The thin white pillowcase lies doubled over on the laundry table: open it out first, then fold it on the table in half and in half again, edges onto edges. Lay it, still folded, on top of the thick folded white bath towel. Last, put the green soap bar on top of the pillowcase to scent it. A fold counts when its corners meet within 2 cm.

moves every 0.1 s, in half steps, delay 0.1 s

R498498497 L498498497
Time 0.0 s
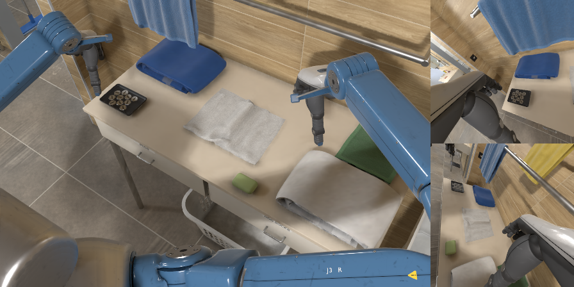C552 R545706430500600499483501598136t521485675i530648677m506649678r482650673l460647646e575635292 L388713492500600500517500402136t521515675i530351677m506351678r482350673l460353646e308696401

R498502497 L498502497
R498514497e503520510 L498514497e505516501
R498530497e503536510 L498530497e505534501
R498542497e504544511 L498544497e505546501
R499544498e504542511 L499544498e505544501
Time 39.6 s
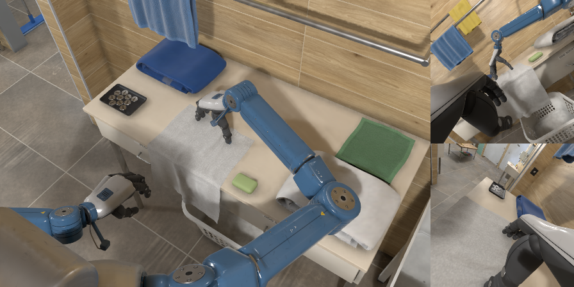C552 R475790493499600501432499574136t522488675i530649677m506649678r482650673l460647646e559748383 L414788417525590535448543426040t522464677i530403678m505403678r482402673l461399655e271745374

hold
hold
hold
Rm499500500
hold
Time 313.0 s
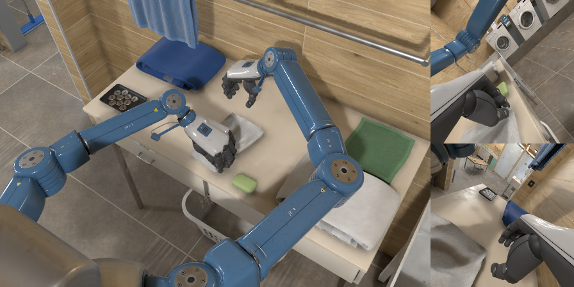C552 R500773516494600504420493560058t521526677i530606678m506607678r482607673l461610655e557726393 L480785448523597496421521558000t520444677i531427679m505427678r482430673l461427655e358729406

R501490506
hold
hold
hold
hold
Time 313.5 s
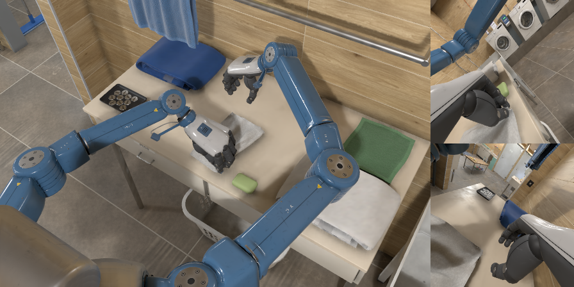C552 R501772518494600504420493560058t521526677i530606678m506607678r482607673l461610655e556725393 L480785448523597496421520558000t520444677i531427679m505427678r482430673l461427655e358729406

R497498499
hold
hold
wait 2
R481502483501494502500
R463506469503488505500
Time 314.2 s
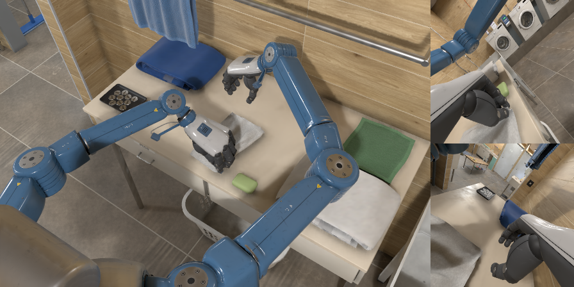C552 R500773518494600505420493560058t521526677i530606678m506607678r482607673l461610655e556726393 L480785448523597496421521558000t520444677i531427679m505427678r482430673l461427655e358729406

R451510457504482507500
R446512453504480507500
R442514450504478507500
R442516453502480508500
R454528462501484506500e496520500
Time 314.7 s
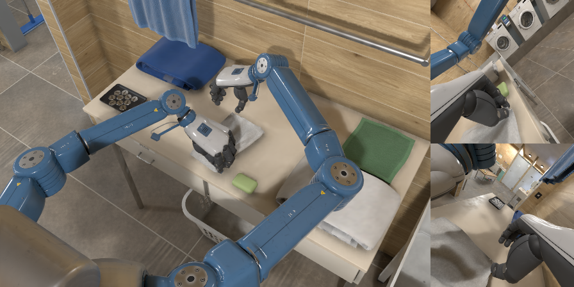C552 R486777506488599507411486544058t521526677i530606678m506607678r482607673l461610655e559731389 L480785448523597496421521558000t520444677i531427679m505427678r482430673l461427655e358729406

R467542473501488506500e494522501
R482544485
R493534492
R498516497498500501500
hold
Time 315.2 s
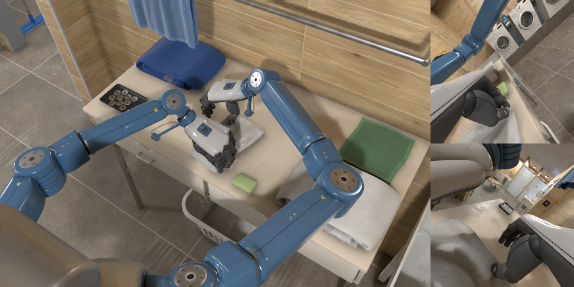C552 R480787502484598507409483537058t521526677i530606678m506607678r482607673l461610655e560734388 L480785448523597496421521558000t520444677i531427679m505427678r482430673l461427655e358729406

R500496500
R502496503
R503496505
R503496505
R502496503
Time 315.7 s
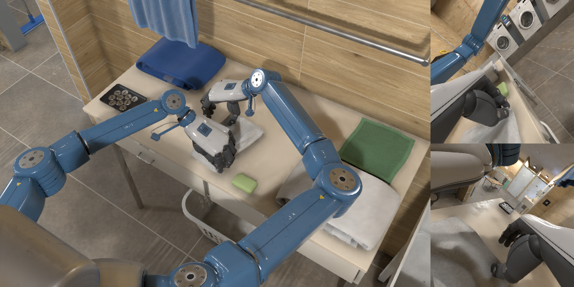C552 R481787503484598506409482537058t521526677i530606678m506607678r482607673l461610655e559735389 L480785448523597496421521558000t520444677i531427679m505427678r482430673l461427655e358729406

R501496502
hold
hold
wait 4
R500496496
hold
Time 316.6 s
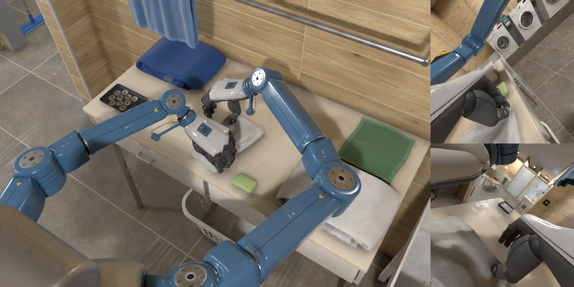C552 R481787503484598507409483537058t521526677i530606678m506607678r482607673l461610655e558735389 L480785448523597496421521558000t520444677i531427679m505427678r482430673l461427655e358729406

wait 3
R499498498
R500498500
R501498502
R502498503
R502496503
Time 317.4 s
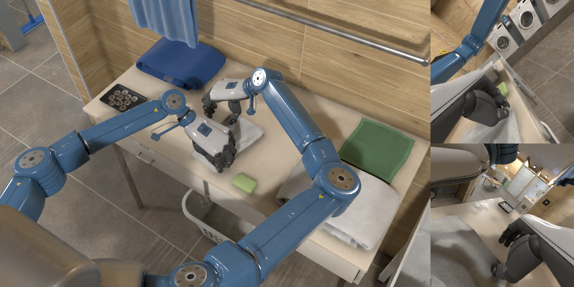C552 R482787504484598507409482538058t521526677i530606678m506607678r482607673l461610655e558735389 L480785448523597496421521558000t520444677i531427679m505427678r482430673l461427655e358729406

R502496503
R502496503
hold
hold
hold
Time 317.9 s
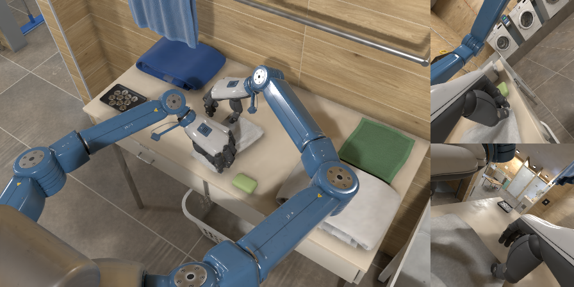C552 R482787505484598507409483537058t521526677i530606678m506607678r482607673l461610655e557735390 L480785448523597496421521558000t520444677i531427679m505427678r482430673l461427655e358729406

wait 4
R498498497
R499500498
R500500500
R501498502
R502498503
R502498503
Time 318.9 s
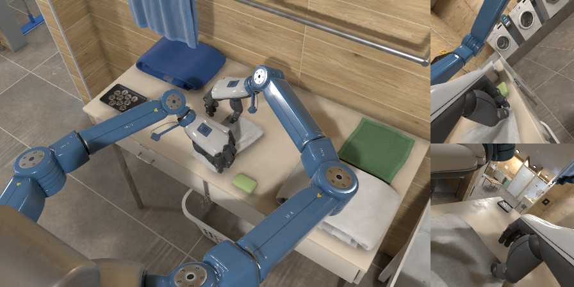C552 R483787506484598506409483538058t522527677i530606678m506607678r482607673l461610655e557735390 L480785448523597496421521558000t520444677i531427679m505427678r482430673l461427655e358729406

R501498502
R501498502
hold
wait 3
Rt499503500i500496500m500497500r500496500l500498500 Lt505473489i497517493m501507496r500499500l500499500
Rt499505500i500494500m500495500r500495500l500496500 Lt503489495i498503498m501497499r499490501l499493500
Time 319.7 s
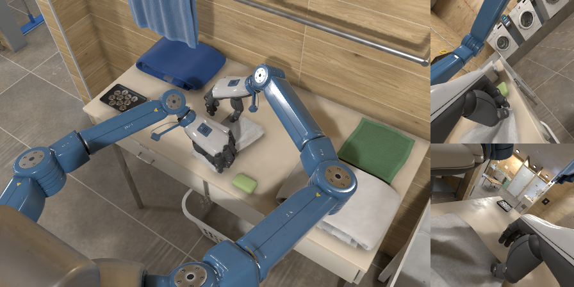C552 R483787507484599506409483538058t522527677i530606678m506607678r482607673l461610655e556735391 L480785448523597496421521558000t520444677i531427679m505427678r482430673l461427655e358729406

Ri500494500r500495500l500496500 Lt502508499i499487499m501484500r500483500l499481500
Rt500504500i500495500m500495500r500495500l500496500 Lt502516500i500482499r500477501l499480500
Rt500504500m500495500r500496500l500496500 Lt503520501i500482500m500485500r501486499l501489500
Rt500504500l500495500 Lt500512501i500489500m500492500r500493499l501493500
Rt500504499i500496499m500499500r500496500l500494500 Lt500503501i500497500r500499499
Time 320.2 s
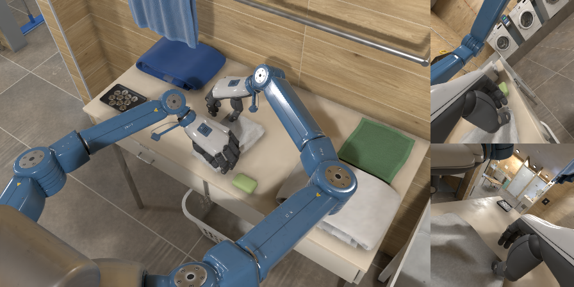C552 R484788507484598506409483538043t522533677i530598678m506598678r482599673l461603655e556735391 L480785448523597496421521558030t522460676i530408678m506410678r482407673l461407655e358729406

Rt499500500i500499500m500499500r500499500l500499500
Rt500501500 Lt500499500
Ri500502500l500501500
Rr500501500
hold
L498490497
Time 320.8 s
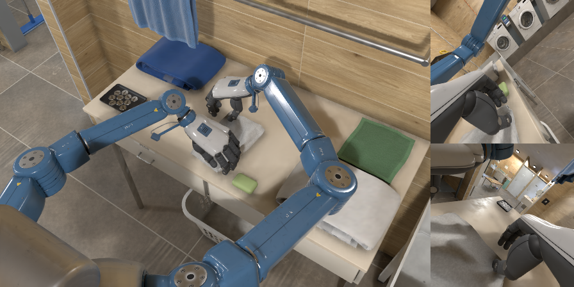C552 R483788507484598507409483537040t522536677i530597678m506597678r482598673l460601655e556735391 L480785448523597496421521558032t521460677i530407678m506407678r482406672l461404655e358729406

L496476498
L493460497
L487446498
L474444499500500504500
L452454498502500511500
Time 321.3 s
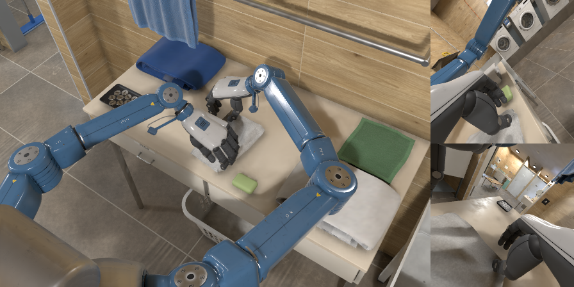C552 R483788507484598507409483537040t522536677i530597678m506597678r482598673l460601655e556735391 L477774448522598497421519558033t521460677i530407678m506407678r482406672l461404656e355723407

R501488497 L437466496503498517500
R500470496 L431472497501498518500
R507452491500502500500 L431474497501500518500
R522444482499508498500 L432476496500500516500
R544452469498514497500e534468471 L441480495500500516500
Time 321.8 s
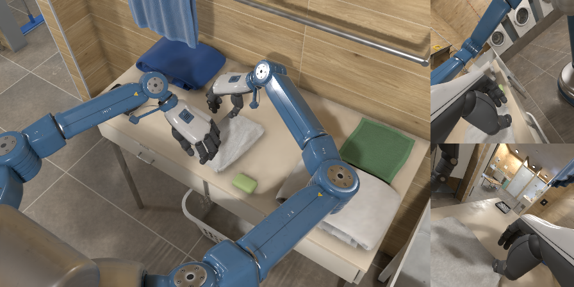C552 R486779505485599507410483540040t522536677i530597678m506597678r482598673l460601655e559732389 L459767448507600499419506558033t521460677i530407678m506407678r482406672l461404656e343712408

R566472458497522495500e547470451 L453484495501500513500
R578490451496526493500 L469488495501500509500
R581498449494526494500 L485492498
R581498452494526494500
R577498454494526494500
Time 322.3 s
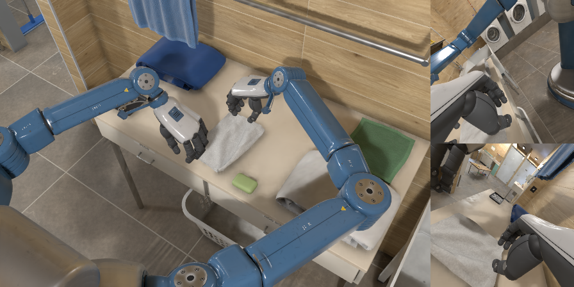C552 R507776493492600506421490561040t522536677i530597678m506597678r482598673l460601655e574724370 L452765448500600500418500558033t521460677i530407678m506407678r482406672l461404656e339708408

R566498458497524495500
R551498465497518495500 L496498498
R532496476498512497500
R513496490
hold
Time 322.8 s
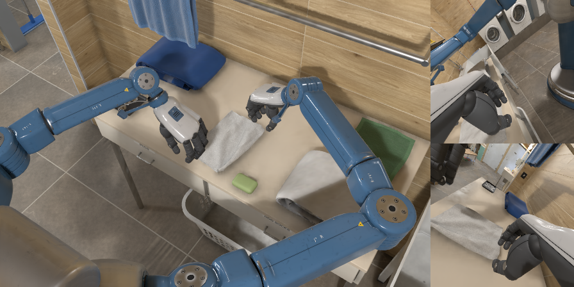C552 R520776486496600505431494572040t522536677i530597678m506597678r482598673l460601655e580720359 L451765448500600500418500558033t521460677i530407678m506407678r482406672l461404656e340708408

R499498498
hold
hold
hold
hold
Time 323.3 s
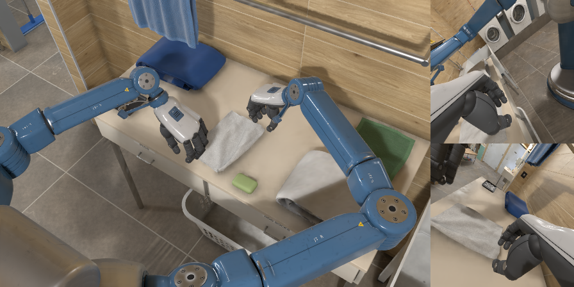C552 R520776486496600505431494572040t522536677i530597678m506597678r482598673l460601655e580720359 L452765448500600500418500558033t521460677i530407678m506407678r482406672l461404656e340708408

L498498497
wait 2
L498496497
R497496499499500498500t500501500i500499500m500499500r500498500l500498500
R481496511494498494500t500504500i500496500m500496500r500495500l500495500
R461498528491496489500t500505500m500496500
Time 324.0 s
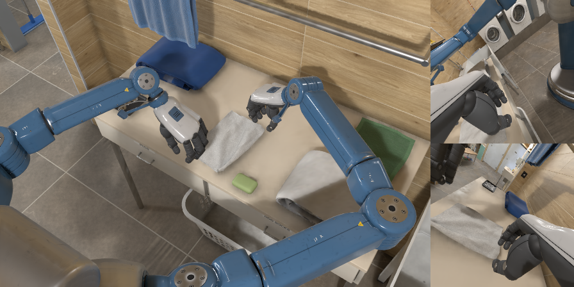C552 R520776486497600504431495572039t522536676i530597678m506596678r482597673l460600655e578721362 L452765448500600500418500558033t521460677i530407678m506407678r482406672l461404656e339708408

R440500543486494485500t499500500i500499500m500501500e445518598
R429502552484492481500t500505499i500498500m500499500
R422498556483492480500t499500500i500499500
R422498556482492478500t500502500i500499500m500499500
R422498556482492478500t501507498i500496499m500498499
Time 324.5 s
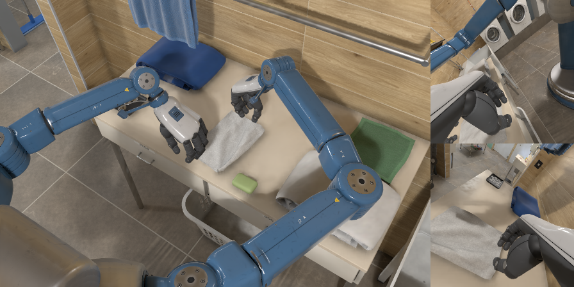C552 R504777499511599489427516567030t521541676i530593678m506593678r482593673l460596655e560724390 L452765448500600500418500558033t521460677i530407678m506407678r482406672l461404656e340708408

R424504552485492479500t500501500i501500500m499500500
R440522540490494483500t500504499i500498500m500499500
R462542523493496488500t500505499i500497499m500498500e435506551
R484544508t500497501i500501500m500500501
R497532499503498498500i500502501
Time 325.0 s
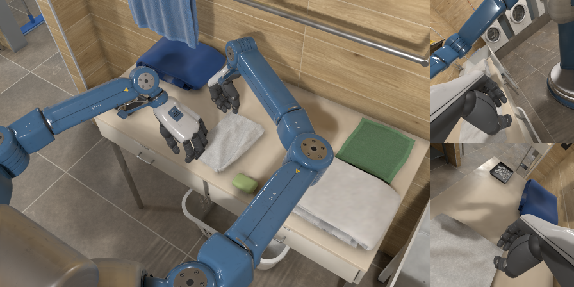C552 R490784509526594477427535559022t522547675i530589677m506591677r482593673l460596655e541724407 L451765448500600500418500558033t521460677i530407678m506407678r482406672l461404656e340708408

R502518496m500501500
hold
hold
hold
Rt500501500i500498500m500499500r500498500l501498500
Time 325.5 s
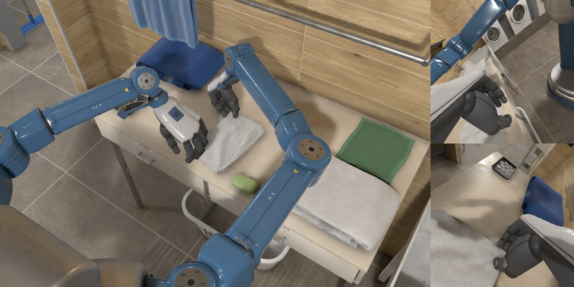C552 R490788510526594478427534559029t522541677i530591678m506592678r482593673l460596655e541726406 L451765448500600500418500558033t521460677i530407678m506407678r482406672l461404655e339708408

R498498497t500505500i500495500m500496500r500495500l501494500
Ri500494500r500494500
Rt500505500i500494500m500496500r500494500l500494500 L498498497
Rt500504500i500494500m500496500r500494500l500494500
Rt500504500i500494500m500496500r500494500l500494500
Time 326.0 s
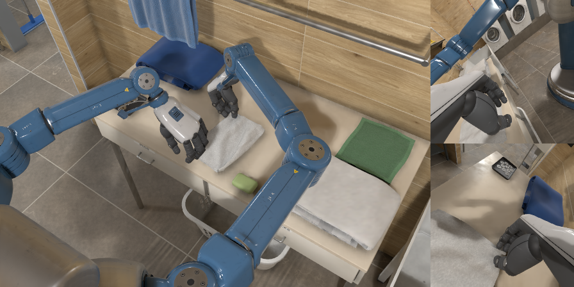C552 R490788509526594478427534559018t522547677i530585678m506588678r482586673l461589655e542726406 L452765448500600500418500558033t521460677i530407678m506407678r482406672l461404656e340708408

Rt500504500i500494500m500496500r500494500l500494500
R499496498t500504500i500494500m500496500r500494500l500494500
Rt499504500i500494499m500496500r500494500l500494500
Rt499504500i500493499m500495500r500494500l500494500
Rt500504500i500494500m500495500r500494500l500494500
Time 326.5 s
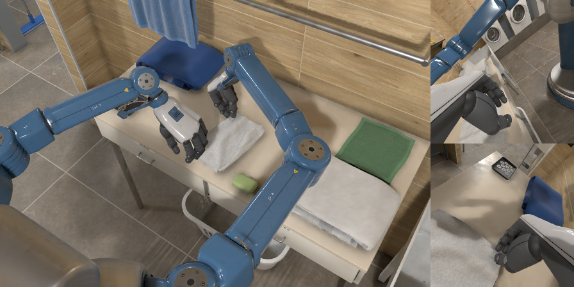C552 R490788510526594478427534559004t521553677i530575678m506581678r482576673l461579655e541726406 L452765448500600500418500558033t521460677i530407678m506407678r482406672l461404656e339708408

Rt500505500m500495500r500494500l500495500
Rt500505500i500496499m500495500
Rt500506500i500497499m500495500
Rt500507499m500495500
Rt500507499m500495500
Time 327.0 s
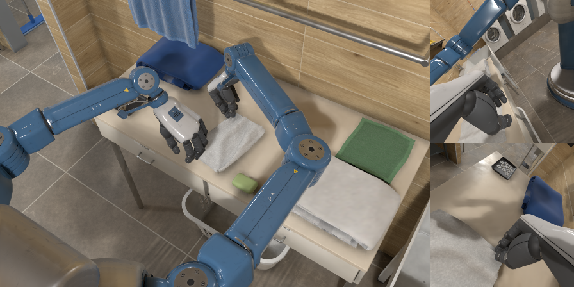C552 R490788510526594478427534559000t521557678i530572678m506574678r482570673l461573656e541726406 L451765448500600500418500558033t521460677i530407678m506407678r482406672l461404656e339708408

Rt501508497i499495498m500499499
Rt501512496i499492497m500498498
Rt502516494i499489496m500497498
R498498497
R500498496t502515495
R500498496
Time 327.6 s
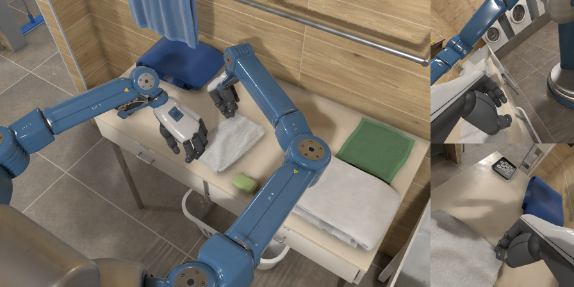C552 R490788509526594478427534559000t521560677i531573679m505570677r482570673l461573655e542726406 L451765448500600500418500558033t521460677i530407678m506407678r482406672l461404656e339708408

hold
R498498497
hold
R501500497
hold
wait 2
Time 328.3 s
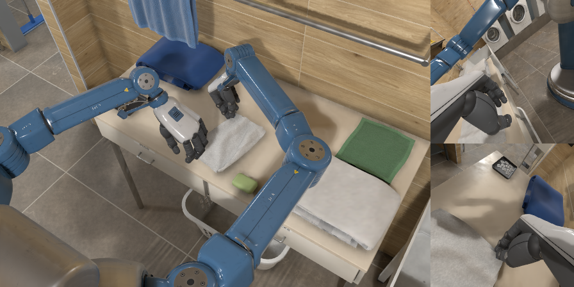C552 R491789509526594478427534559000t521561677i531573679m505570677r482570673l461573655e542726406 L451765448500600500418500558033t521460677i530407678m506407678r482406672l461404656e339708408

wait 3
R498488497
R498478497
R500472496
R501472495
R506472494
R506476494
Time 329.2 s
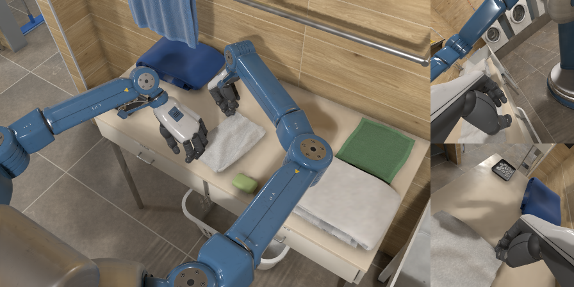C552 R491783509526594479427534559000t521561677i531573679m505570677r482570673l461573655e543724406 L451765448500600500418500558033t521460677i530407678m506407678r482406672l461404656e339708408

R504484495
hold
hold
hold
Rt500499500i499500499m500503501r500504500l500504500
hold
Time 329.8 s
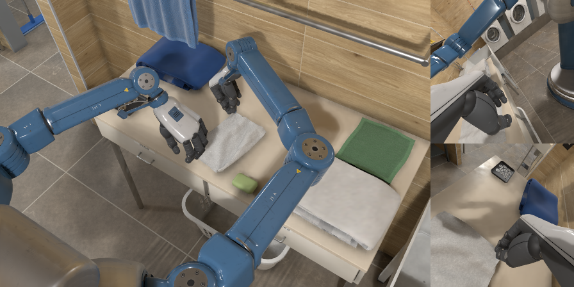C552 R492781509526594478427534559000t521561677i531573679m505570677r482570673l461573655e543724405 L451765448500600500418500558033t521460677i530407678m506407678r482406672l461404656e339708408

hold
Rt501503499i499498499
Ri499497499
hold
Rt501503499
hold
hold
hold
hold
hold
hold
Ri500498499
hold
hold
hold
Ri500497499
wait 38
Ri500498500
hold
Rt501502499i500498499
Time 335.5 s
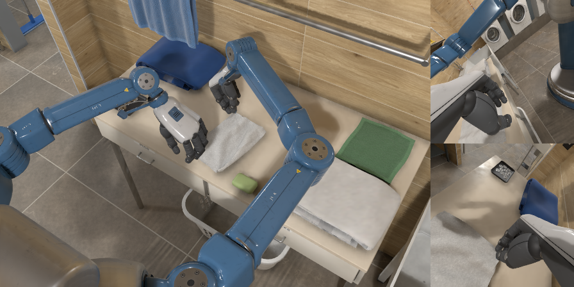C552 R492781509526594478427534559000t520560676i531575679m505573678r482573673l461577656e543724405 L451765448500600500418500558033t521460677i530407678m506407678r482406672l461404656e339708408

hold
hold
Rt501503499i499498499m500499499
R499496494501498502500 L502500503501500497500
R497496488505494509500 L507508519499500491500
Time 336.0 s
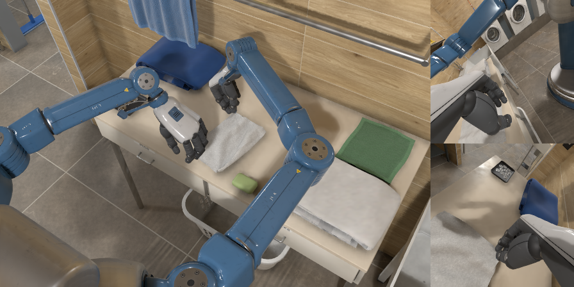C552 R492781508526594479426534559000t521560676i530575678m505573677r482573673l461577656e543724405 L452765449501600500418501558033t521460677i530407678m506407678r482406672l461404656e340708408

R499496479510492517500 L513514534496500486500
R501496474513488522500 L519520547497500483500
R502496473515486526500 L521526555498502480500
R500496472515486526500 L522526557498502478500
R500498472515486526500e539518456 L520528558498500478500
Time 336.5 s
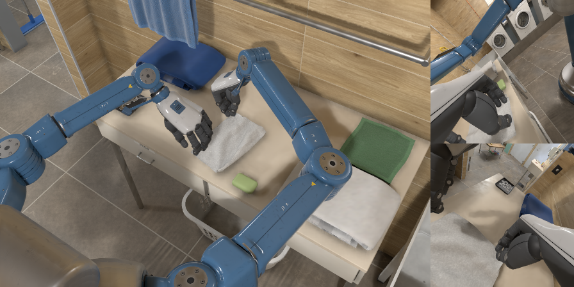C552 R491781503509599493416511553000t520560676i530575678m505573677r482573673l461577656e555728394 L458771462518598496421517558033t521460677i530407678m506407678r482406672l461404656e350719408

R499498470515486529500 L519532556498500478500e582526493
R500500472514486527500 L518538545500500481500e584518492
R502508476512488521500 L511544526e572520492
R499518479506492515500 L504542511
R498524485502498508500 L501534502
